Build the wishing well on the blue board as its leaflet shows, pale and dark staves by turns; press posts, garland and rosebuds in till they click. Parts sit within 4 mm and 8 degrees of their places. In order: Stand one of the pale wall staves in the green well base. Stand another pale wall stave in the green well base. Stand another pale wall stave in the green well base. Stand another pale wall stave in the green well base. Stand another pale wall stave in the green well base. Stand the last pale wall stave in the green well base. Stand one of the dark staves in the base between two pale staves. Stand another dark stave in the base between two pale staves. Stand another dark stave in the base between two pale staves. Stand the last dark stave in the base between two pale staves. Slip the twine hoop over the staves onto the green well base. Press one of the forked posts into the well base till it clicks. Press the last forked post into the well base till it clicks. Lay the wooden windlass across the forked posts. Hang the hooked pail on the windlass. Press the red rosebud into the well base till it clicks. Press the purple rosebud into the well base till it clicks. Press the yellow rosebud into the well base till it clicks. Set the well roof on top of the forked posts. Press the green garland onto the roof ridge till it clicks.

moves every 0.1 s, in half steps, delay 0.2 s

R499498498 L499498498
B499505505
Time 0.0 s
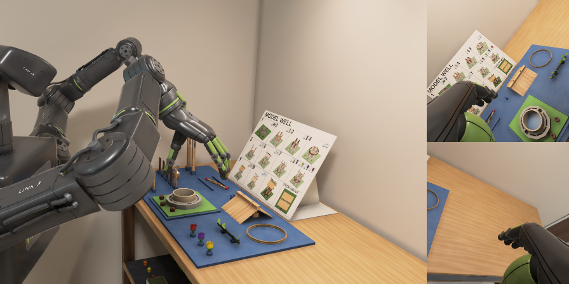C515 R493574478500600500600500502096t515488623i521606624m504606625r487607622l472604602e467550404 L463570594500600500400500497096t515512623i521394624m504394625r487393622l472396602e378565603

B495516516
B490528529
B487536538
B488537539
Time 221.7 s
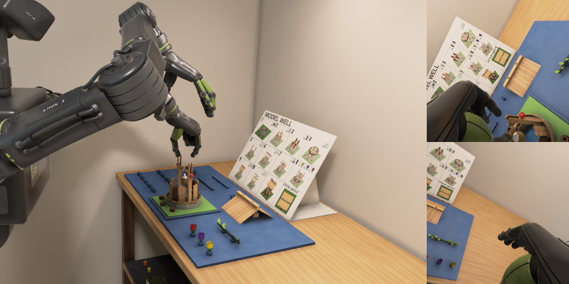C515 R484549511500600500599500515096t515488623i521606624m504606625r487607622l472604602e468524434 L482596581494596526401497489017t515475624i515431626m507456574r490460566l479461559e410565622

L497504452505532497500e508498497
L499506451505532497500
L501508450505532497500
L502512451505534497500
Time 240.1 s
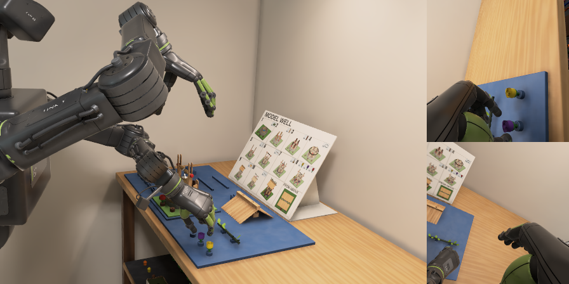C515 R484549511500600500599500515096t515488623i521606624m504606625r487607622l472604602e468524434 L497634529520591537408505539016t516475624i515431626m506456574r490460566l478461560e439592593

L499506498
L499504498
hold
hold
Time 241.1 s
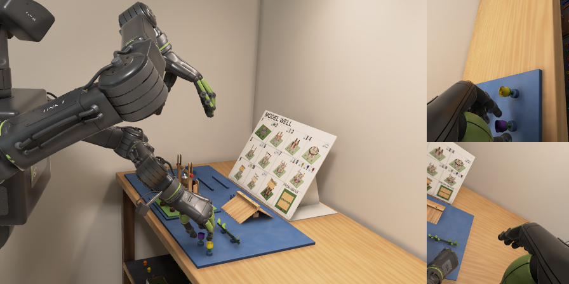C515 R484549511500600500599500515096t515488623i521606624m504606625r487607622l472604602e468524434 L497637529520591537408505539013t516473624i515433626m506456574r490460566l478461560e438593593

Lt499497500i500506500
Lt500497500i501506500
Lt500501500i500502499
Lt501496499i501506498m500500499r500500499l501500499
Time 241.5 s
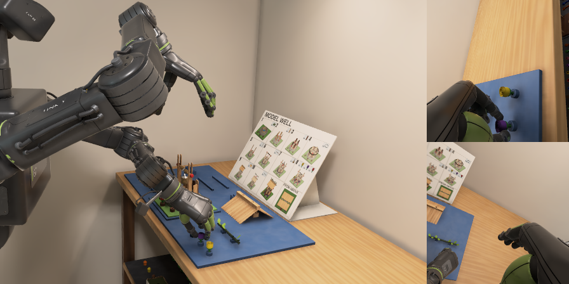C515 R484549511500600500599500515096t515488623i521606624m504606625r487607622l472604602e468524434 L497636529520591537408505539007t515470624i515439626m506456574r490460566l478461560e438593593

Lt501494499i501506498m500500497r500500497l501500497
Lt501493498
Lm500500497r500500497l500500497
Lm500500497r500500497l500500498
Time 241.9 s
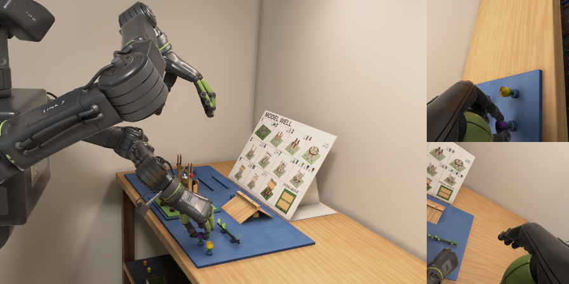C515 R484549511500600500599500515096t515488623i521606624m504606625r487607622l472604602e468524434 L497636529520591537408505539006t515470624i516441625m506456573r490460565l479461559e438593593

Lm500500497l500500498
hold
L499494498t500495499m500500497r500499498l500499498
L499490498
L499484498
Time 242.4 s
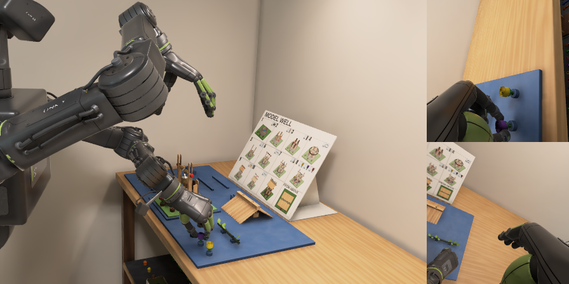C515 R484549511500600500599500515096t515488623i521606624m504606625r487607622l472604602e468524434 L497636529520591537408505539006t515469624i516441626m506456569r490460561l479461555e438593593

L497480499
L497478499
L497478499
L499478498
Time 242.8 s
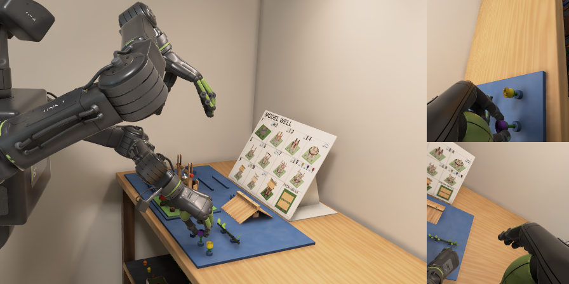C515 R484549511500600500599500515096t515488623i521606624m504606625r487607622l472604602e468524434 L497634529521591537408505539006t515470624i516441626m506456567r490459559l478460554e439592593

L499480498e506486501
L499484498
L497488499
hold
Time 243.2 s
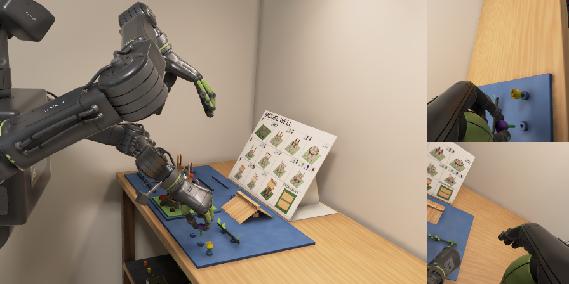C515 R484549511500600500599500515096t515488623i521606624m504606625r487607622l472604602e468524434 L497630529521591537408505539006t515470624i516441626m506456567r490459559l478460554e440590593

hold
hold
L496498505
L492496510
L488496518
